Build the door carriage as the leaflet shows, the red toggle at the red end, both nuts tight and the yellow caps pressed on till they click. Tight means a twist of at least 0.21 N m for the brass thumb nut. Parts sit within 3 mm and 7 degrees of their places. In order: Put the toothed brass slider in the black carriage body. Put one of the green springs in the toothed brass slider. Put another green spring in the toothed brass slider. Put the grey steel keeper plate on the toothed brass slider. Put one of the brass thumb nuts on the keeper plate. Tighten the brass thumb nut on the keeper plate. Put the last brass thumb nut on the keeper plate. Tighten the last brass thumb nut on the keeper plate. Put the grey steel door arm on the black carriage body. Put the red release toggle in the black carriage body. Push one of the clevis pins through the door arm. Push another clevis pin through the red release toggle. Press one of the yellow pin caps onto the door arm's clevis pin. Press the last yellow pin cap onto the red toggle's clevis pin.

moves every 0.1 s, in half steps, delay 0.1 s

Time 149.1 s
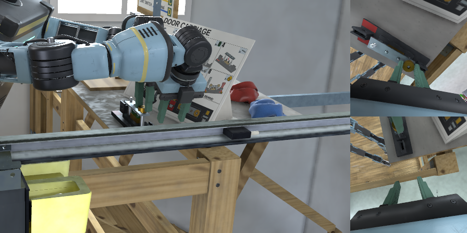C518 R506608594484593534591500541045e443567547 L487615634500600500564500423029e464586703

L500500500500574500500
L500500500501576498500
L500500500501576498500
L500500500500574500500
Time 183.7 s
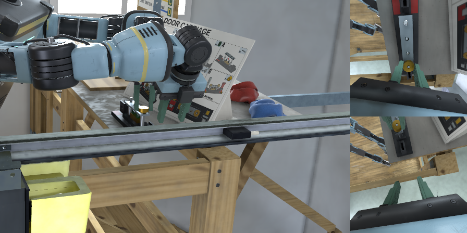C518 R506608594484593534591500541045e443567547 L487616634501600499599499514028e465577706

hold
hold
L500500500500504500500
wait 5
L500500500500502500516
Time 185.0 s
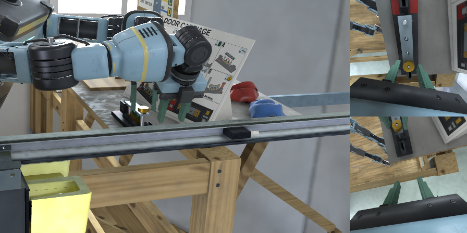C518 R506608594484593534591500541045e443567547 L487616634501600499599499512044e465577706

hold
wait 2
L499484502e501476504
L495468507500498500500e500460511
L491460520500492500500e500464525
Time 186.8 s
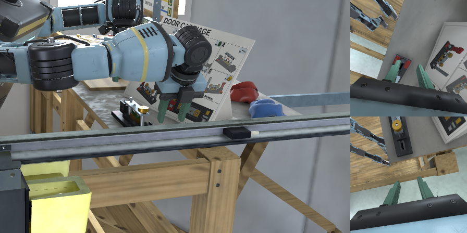C518 R506608594484593535591500541045e443567547 L468608681505600495577499563044e455569756

L473504590499468497500
L476506591499468497500
L480504593499466497500
L483504596499466497500
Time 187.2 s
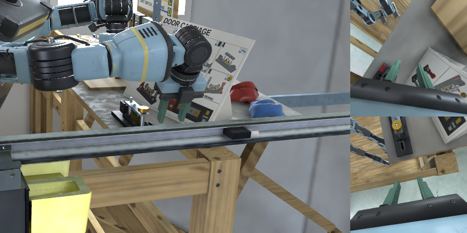C518 R506608594484593535591500541045e443567547 L462609703508600495557499582044e437572778

L484502594499466497500
L483502591499466497500
L481502591499466497500
L481504591499466497500
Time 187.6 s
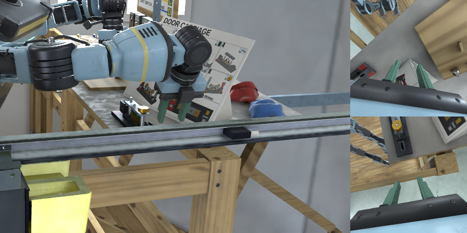C518 R506608594484593535591500541045e443567547 L459610721511599496537499593044e422574789

L482506589499466496500
L487506586499466496500
L492506584499466496500
L497506582502466494500
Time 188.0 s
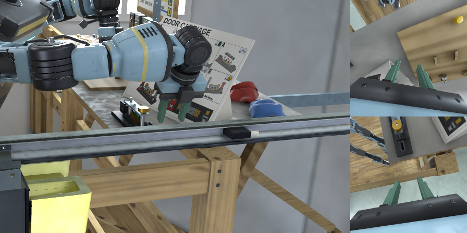C518 R506608594484593534591500541045e443567547 L455611742516599499509500600044e396575798

L497506582502466494500
L497506582502464494500
L496504579502464494500e442504503
L496504579502466494500e445504500
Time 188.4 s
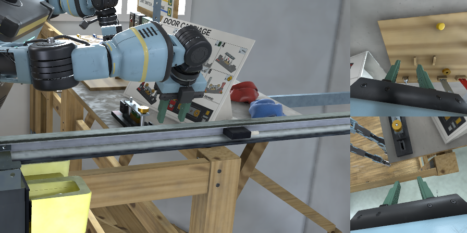C518 R506608594484593534591500541045e443567547 L455612757519598504486499599044e384575799

L496506577502466494500e449506499
L496506577502466494500
L499504576502466494500
L503508577502468494500
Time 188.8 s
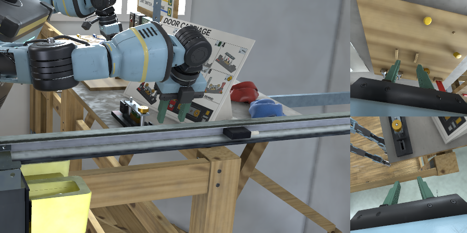C518 R506608594484593534591500541045e443567547 L454613776522597511458499591044e372576798

L507512577501468496500
L518522576501472496500
L530530572501478498500
L531538556500484500500
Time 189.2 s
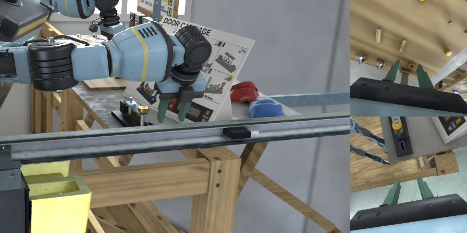C518 R506608594484593534591500541045e443567547 L456617791521597515442500581044e370575798

L525542536500490500500
L517538519503494499500
L509530510e504508501
L503516503
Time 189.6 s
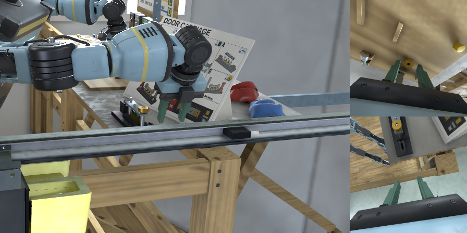C518 R506608594484593534591500541045e443567547 L461626798520596517436499577044e374576798

L501504503
hold
L500500500
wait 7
L499506497
L499510497500500500460
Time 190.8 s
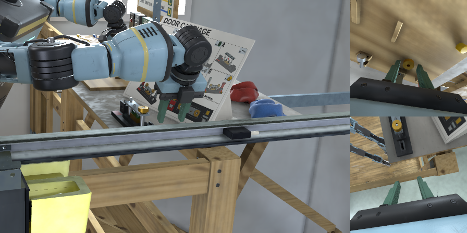C518 R506608594484593534591500541045e443567547 L461627798520596517436500577044e374576798

L498508499500500500460
L498502499500500500460
hold
hold
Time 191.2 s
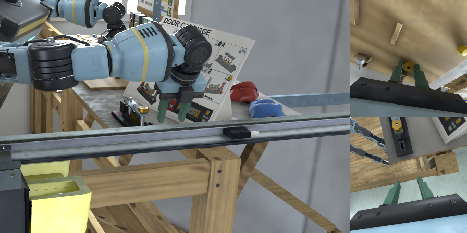C518 R506608594484593534591500541045e443567547 L461628798520596517436500577029e373576798

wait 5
L496484499
L490464492
L482452479500504500500
L472452465500508500500
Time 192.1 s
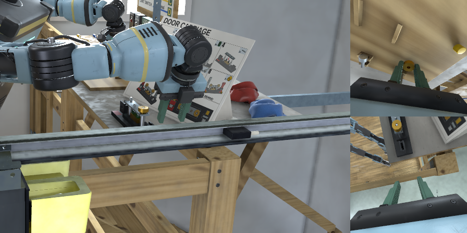C518 R506608594484593534591500541045e443567547 L460623797520596517437500577029e371576798

L466460446500514500500
L465468431499520502500
L477478422497526501500e496506499
L490486420497530501500e508510503
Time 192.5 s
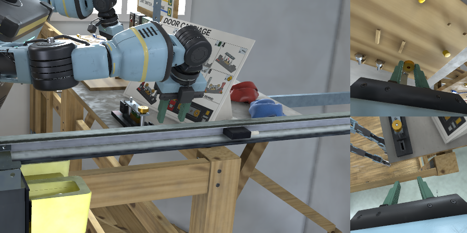C518 R506608594484593534591500541045e443567547 L454615786522596515444499583029e368575798

L502490422500534500500
L508490422500534500500
L510492423499534502500
L508492424497534501500
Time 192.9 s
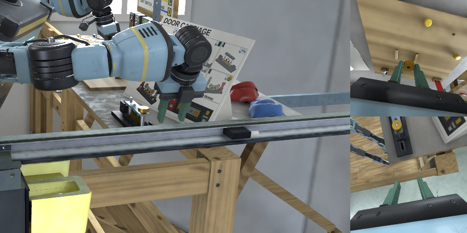C518 R506608594484593534591500541045e443567547 L453613769525596510466500594029e372576798

L508492424498536499500
L508494424500536500500
L508494424500534500500
L508496424498534499500
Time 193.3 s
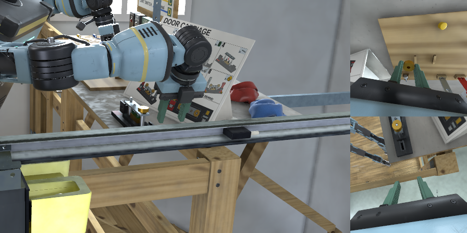C518 R506608594484593534591500541045e443567547 L455611751526597502494500600029e385575799

L510494423498536499500
L511492421500536500500
L513494420499534502500
L516496419500534500500
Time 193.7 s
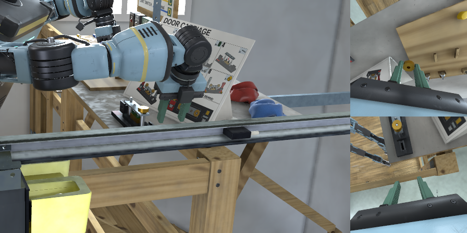C518 R506608594484593534591500541045e443567547 L457610736526596495518500598029e396575798

L516496419500534500500e582494478
L513494420498534499500e578490470
L513490420498534499500e578490466
L514490418500536500500
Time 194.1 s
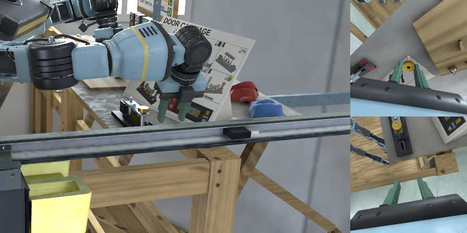C518 R506608594484593534591500541045e443566547 L460609719524597489542500591029e414574792

L514488418500536500500
L512492417498534499500
L514494418498532499500
L518496417500530500500e569490442
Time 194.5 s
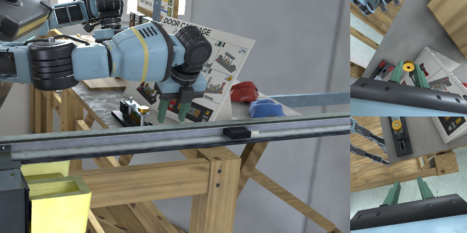C518 R506608594484593534591500541045e443567547 L463607699519596482566500575029e435573779

L523496415500524500500
L527496410498520499500
L530498409499516497500
L530502409499516497500
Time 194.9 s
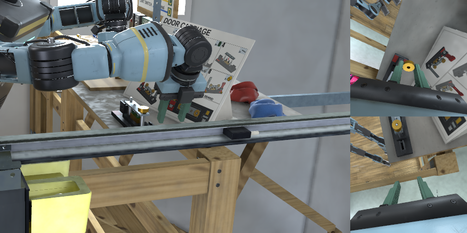C518 R506608594484593534591500541045e443567547 L468606680516597479579501562029e450571764

L532502409498516499500
L532504414498514499500
L527508429501512498500e530494432
L519512445501510498500
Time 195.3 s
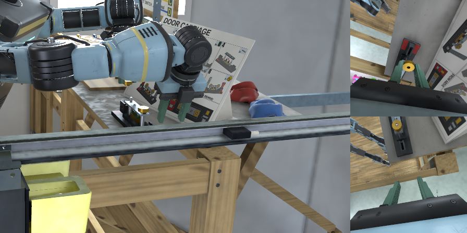C518 R506608594484593534591500541045e443567547 L474606663514596477584501554029e458572750

L509514467498506499500
L503518484
L501512496
hold
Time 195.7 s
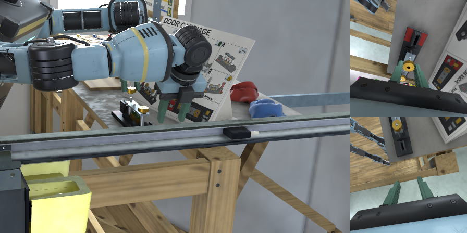C518 R506608594484593534591500541045e443567547 L477610655513596476587500550029e461573743

L500500500
hold
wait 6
L502504501
L503508499
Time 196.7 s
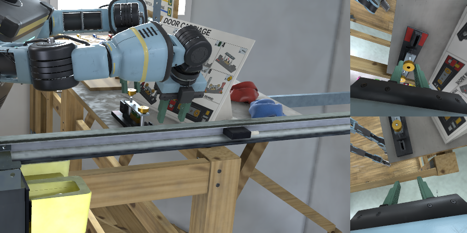C518 R506608594484593534591500541045e443567547 L477610655513596476587500550029e461573743

hold
hold
L500500500
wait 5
L502502501
hold
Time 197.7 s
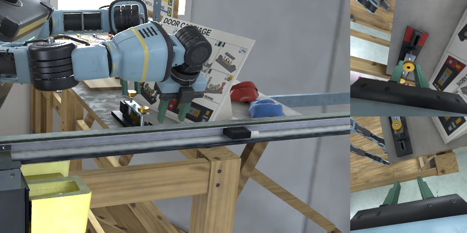C518 R506608594484593534591500541045e443567547 L478611655513596476587500550029e461574743

L499502502
L500502500
L500504500
L500504500
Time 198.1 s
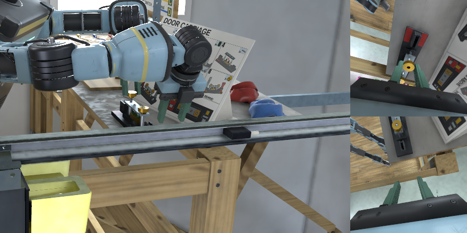C518 R506608594484593534591500541045e443567547 L478612655513596476587500550029e461574743

L498504499
L498504499
L500504500
hold
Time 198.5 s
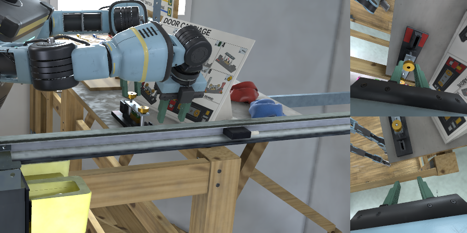C518 R506608594484593534591500541045e443567547 L478613655513596476587500550029e461574743

L500502500
L500502500
L499504502
hold
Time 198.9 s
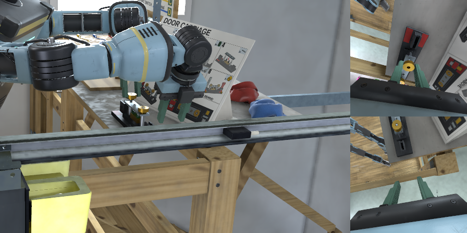C518 R506608594484593534591500541045e443567547 L478614655513596476587500550029e461575743

L500502500
L500502500
L500504500
L500504500
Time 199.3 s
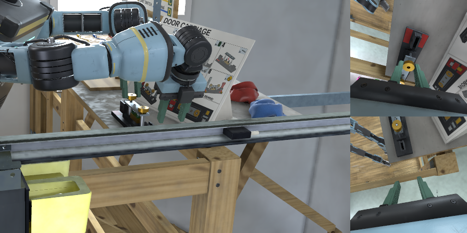C518 R506608594484593534591500541045e443567547 L478614655513596476587500550029e461575744

L500504500
L500502500
L500504500
hold
L500500500
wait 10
L500500500502500501514
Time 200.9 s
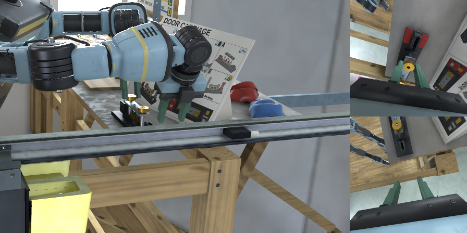C518 R506608594484593534591500541045e443567547 L478615655513596476587500550029e461575743

L500500500503500499511
hold
hold
hold
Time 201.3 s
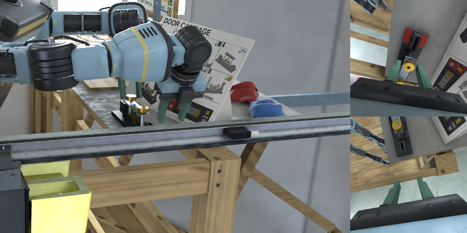C518 R506608594484593534591500541045e443567547 L478615655514596477587499550040e461575743

hold
L501500498501494503500
L500500500504488506500
L500502500507480509500
L500502500509474510500
L500500500509472510500
